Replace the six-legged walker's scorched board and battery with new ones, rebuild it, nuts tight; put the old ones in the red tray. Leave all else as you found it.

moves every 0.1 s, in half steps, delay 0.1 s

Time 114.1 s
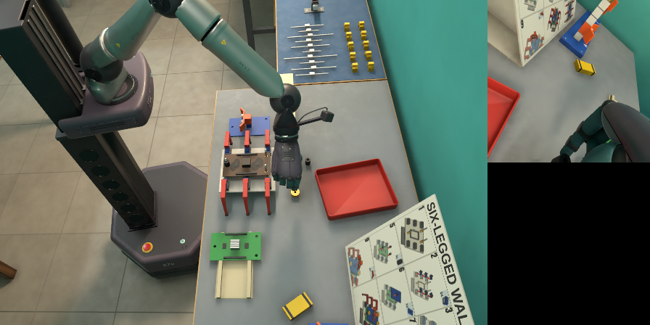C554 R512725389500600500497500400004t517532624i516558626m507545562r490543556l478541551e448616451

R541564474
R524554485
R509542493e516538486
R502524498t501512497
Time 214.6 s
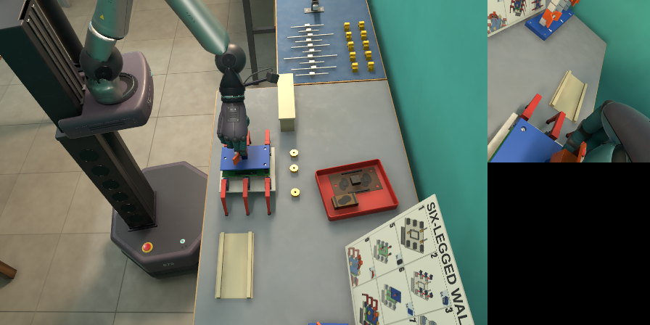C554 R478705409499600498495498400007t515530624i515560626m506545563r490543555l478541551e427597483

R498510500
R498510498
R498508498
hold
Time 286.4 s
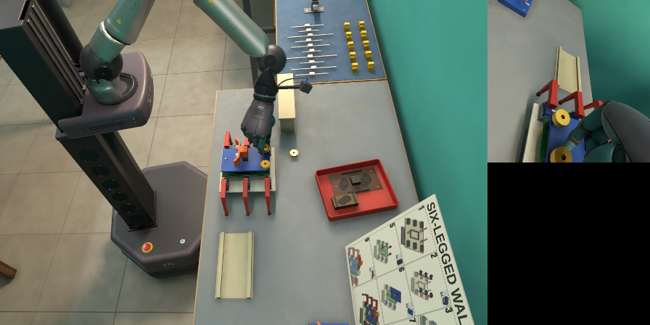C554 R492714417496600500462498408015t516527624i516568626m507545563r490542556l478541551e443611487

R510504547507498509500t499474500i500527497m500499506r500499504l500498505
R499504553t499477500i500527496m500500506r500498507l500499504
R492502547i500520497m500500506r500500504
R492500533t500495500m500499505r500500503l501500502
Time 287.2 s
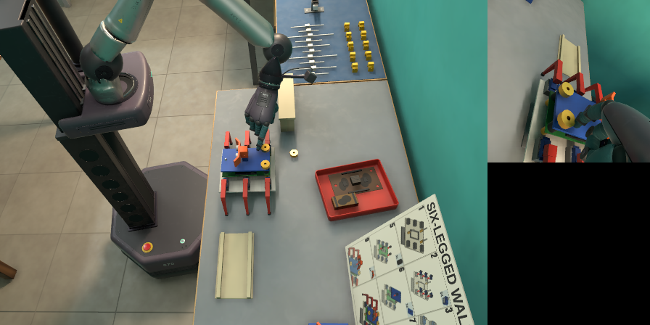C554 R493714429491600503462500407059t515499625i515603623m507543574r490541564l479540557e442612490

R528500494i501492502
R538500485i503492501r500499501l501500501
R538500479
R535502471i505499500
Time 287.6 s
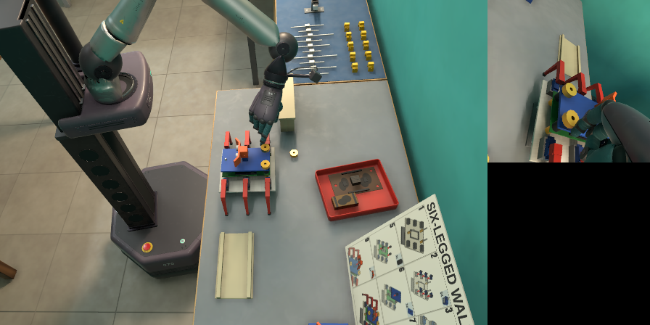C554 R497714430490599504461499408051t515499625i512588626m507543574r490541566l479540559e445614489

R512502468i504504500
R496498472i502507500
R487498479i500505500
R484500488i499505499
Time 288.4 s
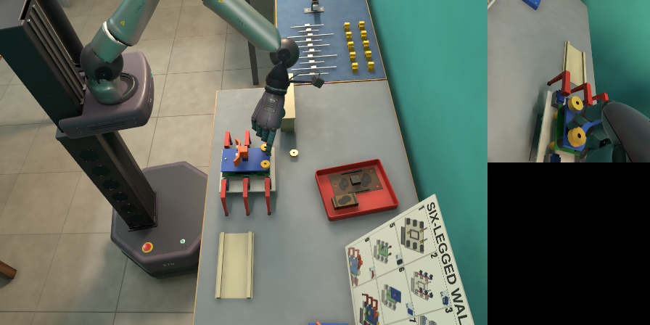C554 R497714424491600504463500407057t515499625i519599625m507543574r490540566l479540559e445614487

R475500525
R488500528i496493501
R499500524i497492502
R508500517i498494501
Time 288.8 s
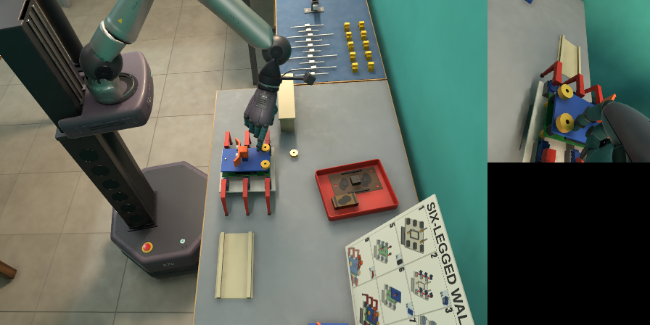C554 R492714427491600504463500407056t515499625i515598624m507543574r490540566l479540559e443612489

R513500510i500496501
R516498502i501500500
R525498491i502502500
R536500483
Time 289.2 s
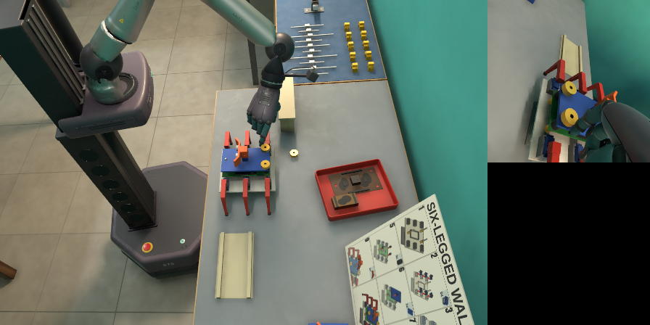C554 R495714430491599504462500407053t515499625i512592626m507543574r490540566l479540559e443613490

R535500477i504504500
R525500473i505508499
R506498471i503509499
R494496471i502510498
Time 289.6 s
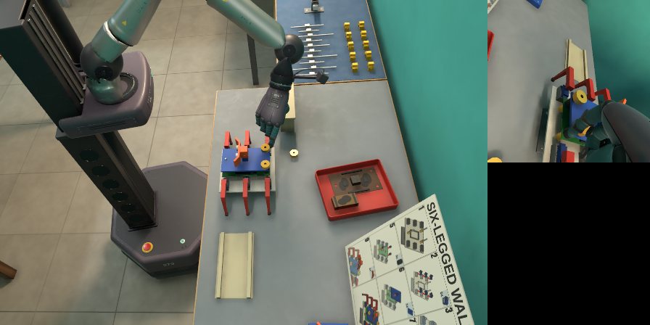C554 R500715428491599504462500407052t515499625i515588626m507543574r490540566l479540559e447616488

R487498477i500508498
R484498486
R478498499
R471498506i498498501
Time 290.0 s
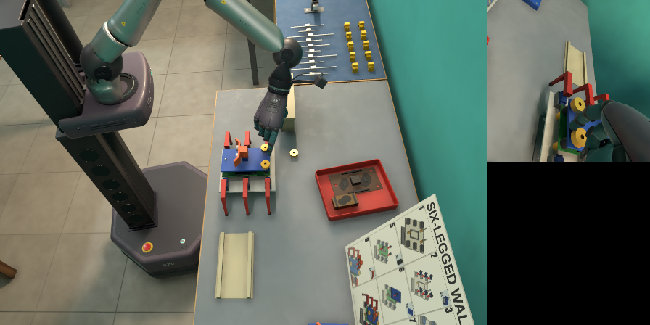C554 R499714424491600504463500407057t515499625i517599624m507543574r490540566l479540559e447615487

R467498512i498496501
R466500519i497493502
R475500523i497491502
R485500526i497490502
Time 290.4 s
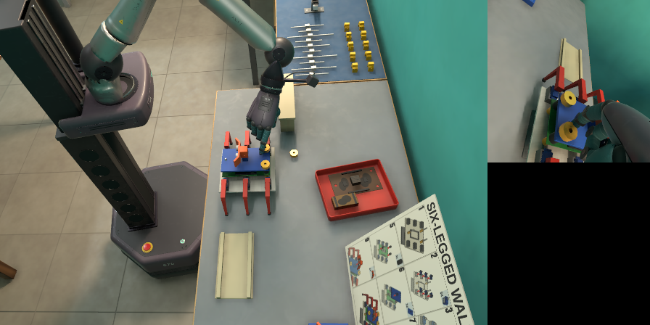C554 R494714425491600504463500407058t515499625i517601624m507543574r490540566l479540559e444613488

R497500525i498490501
R507500519i500492501
R511500511i501500500
R516500500i501504500
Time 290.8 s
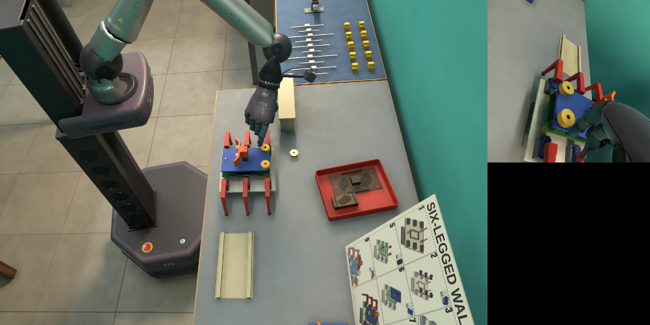C554 R493714430491600504463500407052t515499625i514590626m507543574r490540566l479540559e442612491

R525500491
R534500483i501503499
R534498479i503504499
R525498475i504508499
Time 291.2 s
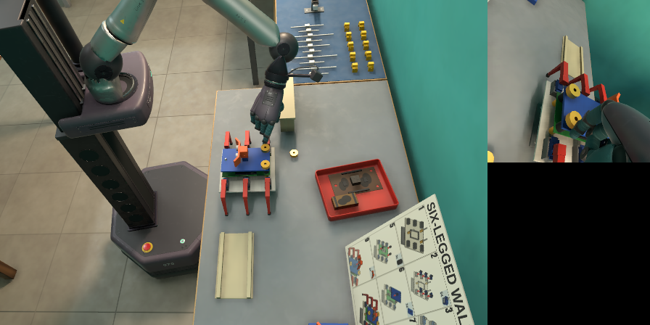C554 R497714430491599504462500408051t515499625i512588626m507543574r490540566l479540559e445614490

R508498471i504510499
R496498470i503511499
R488498473i501512498
R482498482i500510498
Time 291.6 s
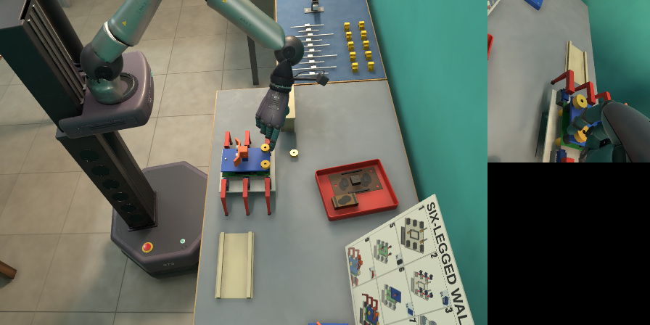C554 R500714426491600504463500407053t515499625i518591626m507543574r490540566l479540559e447616488

R475498495
R472498506i498500500
R479500507i498495501
R486500504i497493502
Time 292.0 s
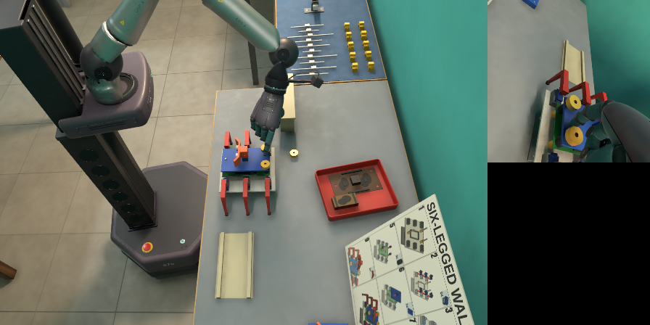C554 R496714424491600504463500407058t515499625i517602624m507543574r490540566l479540559e445614487

Ri497491502
Ri497490502
Ri498489501
Ri498489501
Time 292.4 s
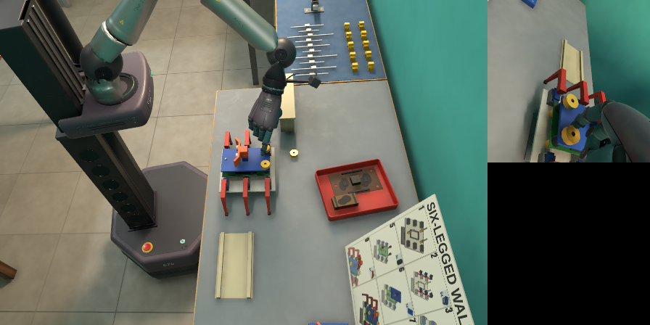C554 R495714424491600503463500407057t515499625i515600625m507543574r490540566l479540559e445614488

Ri499488501
Ri499488502
Ri500488502
Ri500487502
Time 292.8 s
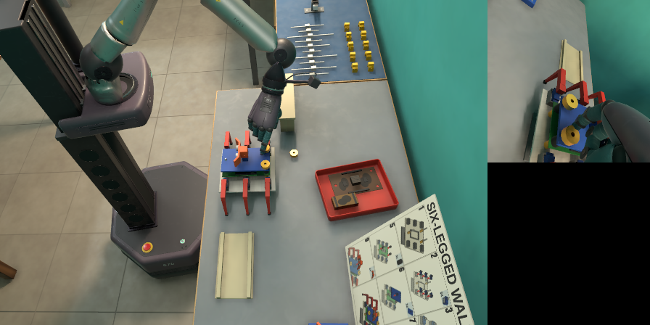C554 R495714424491600503463500407056t515499625i514598625m507543574r490540566l479540559e445614488

R499500506
R490500513i500486502
R483498520i501485502
R483498526
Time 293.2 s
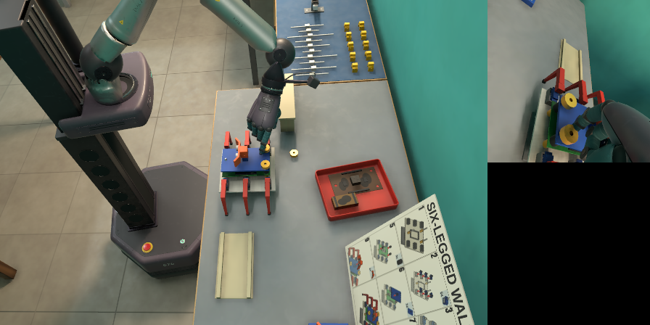C554 R494714424491599503462500407056t515499625i514596625m507543574r490540566l479540559e444613488

R492498529
R501500524i502491500
R506500517i501498500
R511498507i500508499
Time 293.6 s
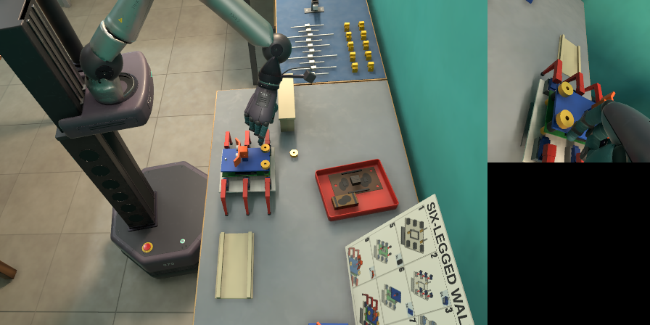C554 R493714429491600504463500407049t515499625i515583626m507543574r490540566l479540559e442612491

R516498500i500511499
R527498492i500509499
R534500485
R533500477i502506500e521516477
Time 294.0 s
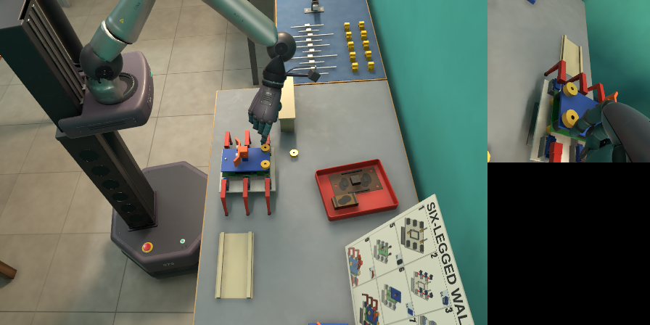C554 R496714430491599504462500407052t515499625i513589626m507543574r490540566l479540559e444613491

R523500475i503509500
R506500471i502510499
R496498472i501511498
R489498475i500511498
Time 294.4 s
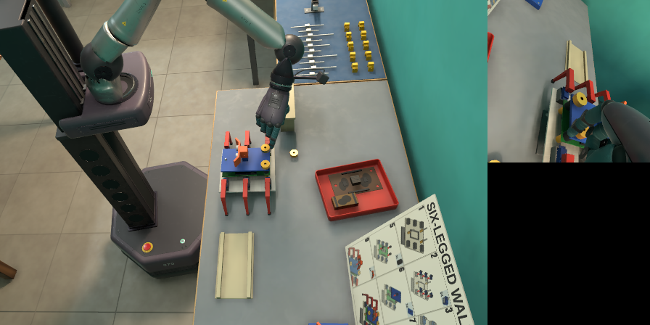C554 R501714427491600504463500407052t515499625i516589627m507543574r490540566l479540559e447616487

R484498484i499510498
R475498495i498508498
R468498504i498504499
R467498512i498498500
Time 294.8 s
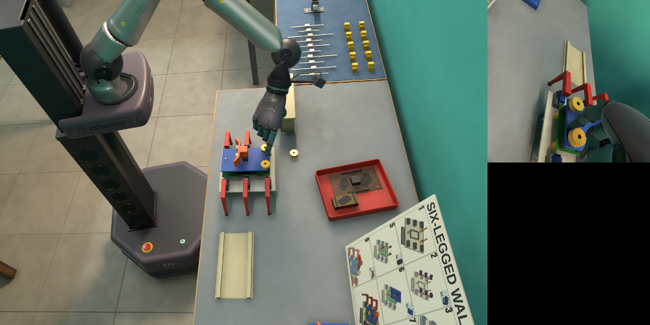C554 R498714424491600504463500407058t515499625i516602624m507543574r490540566l479540559e446615486

R468500518i498495501
R479500521i499492501
R489500524i499491502
R499500520i500492501
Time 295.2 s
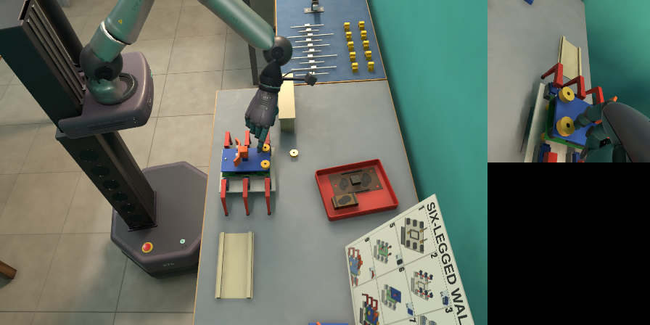C554 R493714427491600504463500407057t515499625i514599624m507543574r490540566l479540559e443612489

R506498517i500492502
R511498509i501494501
R516500500
R527500488i501499500
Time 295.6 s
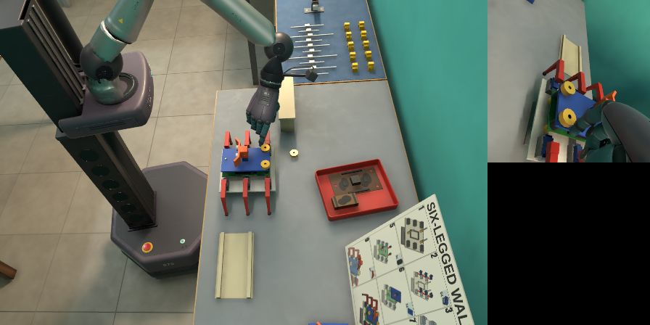C554 R494714430491600504463500407053t515499625i514591626m507543574r490540566l479540559e443612490

R534500483i502502500
R533500477
R521500473i504508500
R507500473i503509499
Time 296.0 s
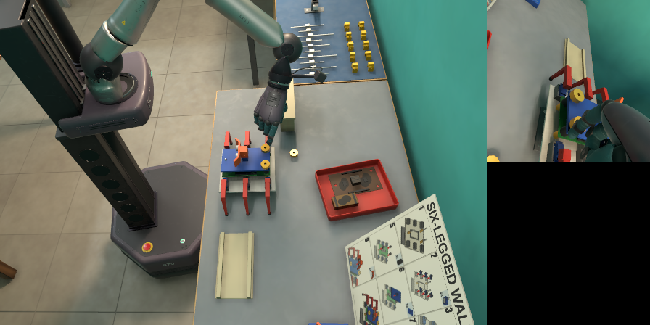C554 R500714428491600504462500407051t515499625i515587626m507543574r490540566l479540559e446615488

R496498472i502510499
R489498475i500510498
R482498486i499507499
R476498499i499504499
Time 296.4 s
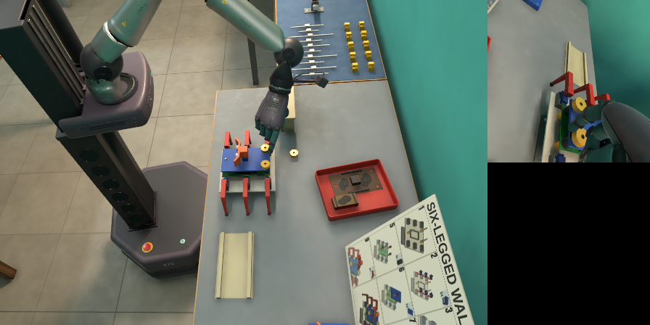C554 R500714424491600504463500407056t515499625i517596625m507543574r490540566l479540559e447616486

R471500508i498501500
R467500512i498497500
R466500517i497495501
R475498521i497492501
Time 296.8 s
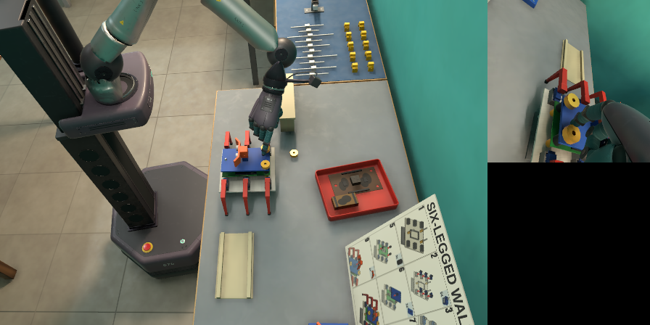C554 R495714425491600504463500407058t515499625i517602624m507543574r490540566l479540559e445613487

R487498524i498491502
R499500522i499492501
R506500515i500494501
R511500509i501498500
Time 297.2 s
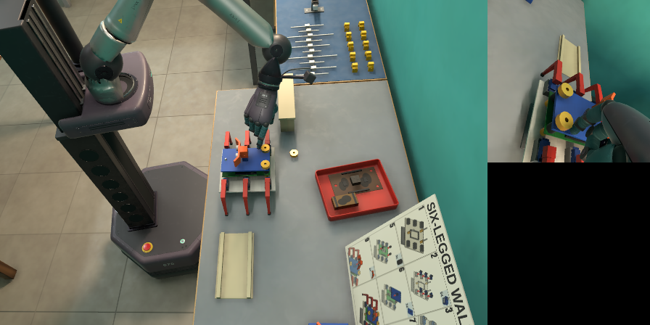C554 R493714429491600504463500407054t515499625i514592626m507543574r490540566l479540559e442612490

R516498502i501502500
R525500493i501503500
R534500485i502503500
R533500477i504504500
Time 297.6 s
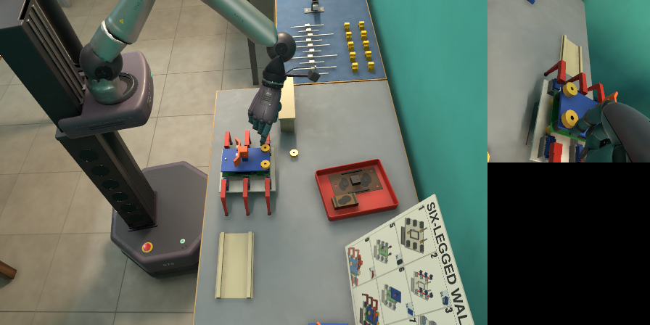C554 R495714430491599504462500407053t515499625i512591626m507543574r490540566l479540559e444613490

R527500472i505508499
R508500469i504509499
R496498470i502511499
R489498475i501511498
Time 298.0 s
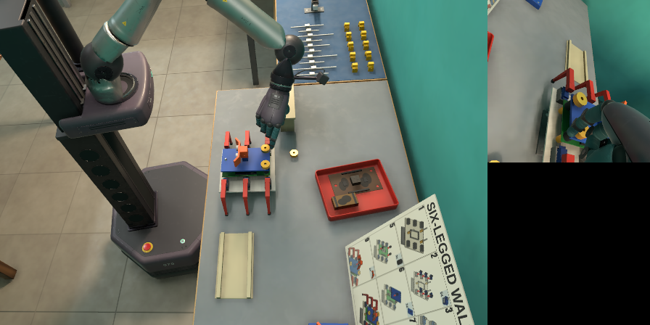C554 R500715426491599504463500407052t515499625i517590626m507543574r490540566l479540559e447616488

R482498484i500509498
R475498495
R471498506i498498500
R467498512i498495501
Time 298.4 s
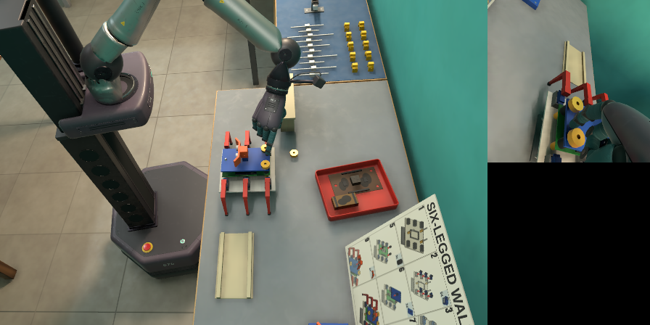C554 R498714424491600504463500407057t515499625i518600624m507543574r490540566l479540559e446615487

R468498518i497493502
R477498523i497491502
R487498526i497490502
Ri498490502
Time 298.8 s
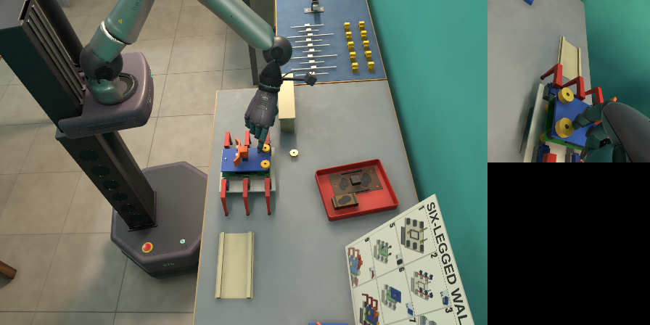C554 R493714427491600504463500407057t515499625i515599625m507543574r490540566l479540559e443612489

R499500508i499493501
Ri500499500
Ri501503499
Ri501504499
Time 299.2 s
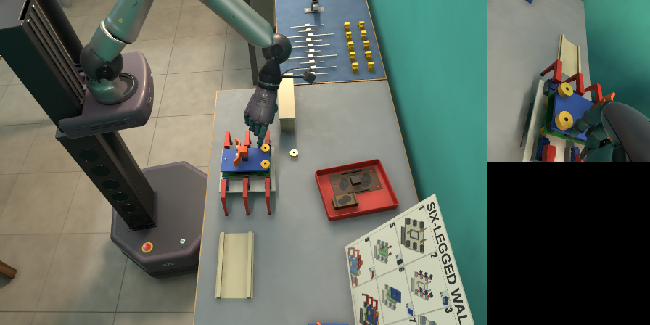C554 R493714429491600504463500407052t515499625i514590626m507543574r490540566l479540559e442612490

R500498500
R503498504
R507500505i501501500
R511500505
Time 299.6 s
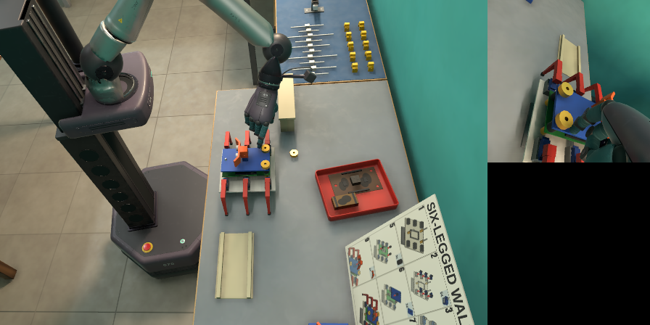C554 R493714429491600504463500407054t515499625i514594625m507543574r490540566l479540559e442612490

R512500502
R514500498
R513500494
R515500492
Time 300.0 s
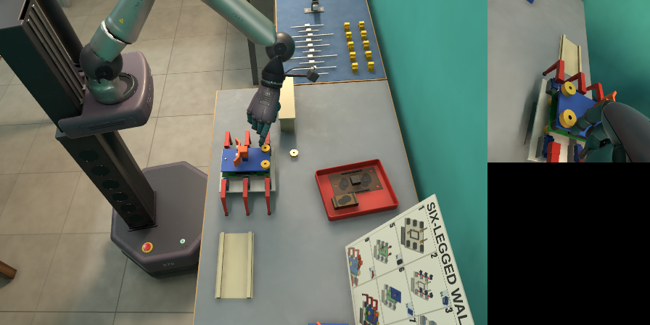C554 R495714430490599504462500408054t515499625i512593625m507543574r490540566l479540559e443613490

R515500490i505502501
R517500488
R518500486i506505500
R516502484i507508499
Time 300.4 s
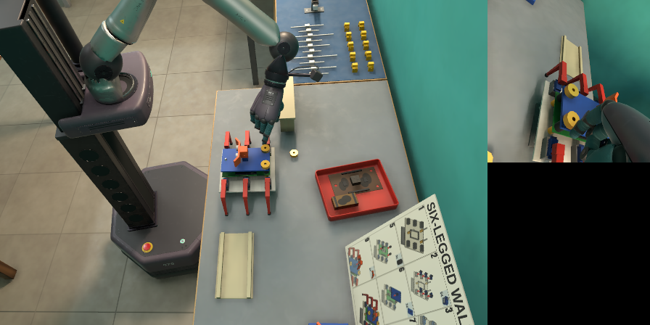C554 R497714430491599504461500408051t515499625i513588626m507543574r490540566l479540559e445614490

R510502483i505510499
R506500483i503511498
R504498481i502512498
R502498482i500512498
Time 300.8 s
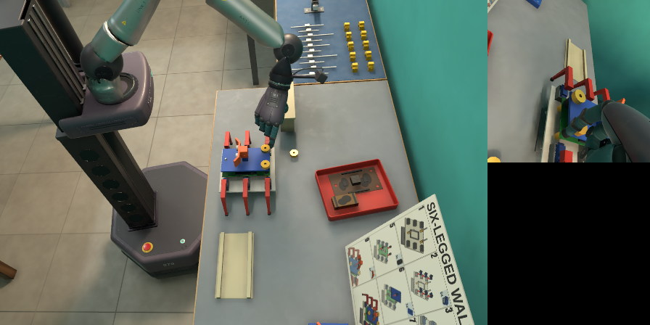C554 R500714428491600504463500407053t515499625i519591626m507543574r490540566l479540559e446615489

R497496480i498510498
R494496483i497507498
R490498485i497501499
R489500489i497495501
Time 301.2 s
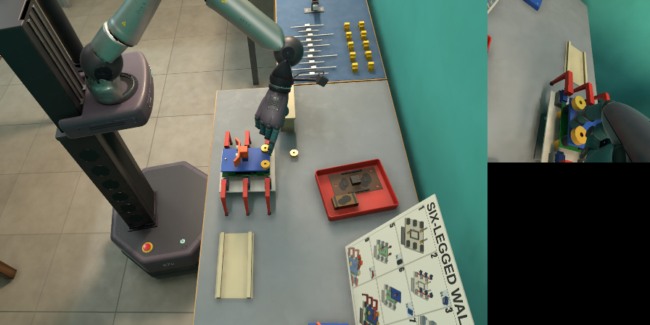C554 R500714425491600504463500407058t515499625i518602624m507543574r490540566l479540559e447616487

R487500494i498493502
R486500500i498493501
R482500504i498494501
R481500507i497494501
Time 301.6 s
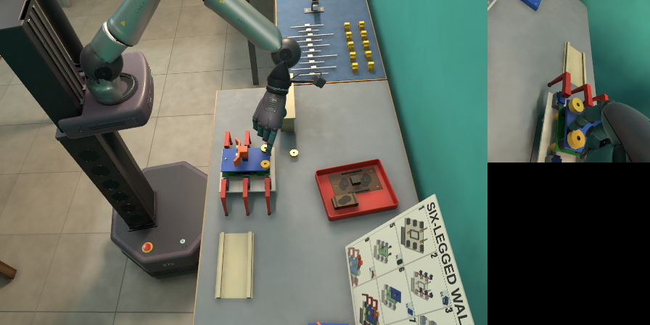C554 R498714424491600503463500407056t515499625i517598625m507543574r490540566l479540559e446615487

R481500509i497493501
R481502511i497492501
R483502512i497490501
R486500514i497489501
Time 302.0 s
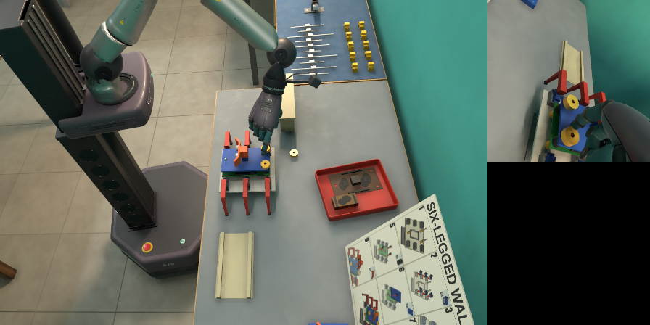C554 R495714424491600503463500407057t515499625i515599625m507543574r490540566l479540559e445613488

R488500514i498488501
R492500513i500489501
R494500515i501490501
R498500516i502492501
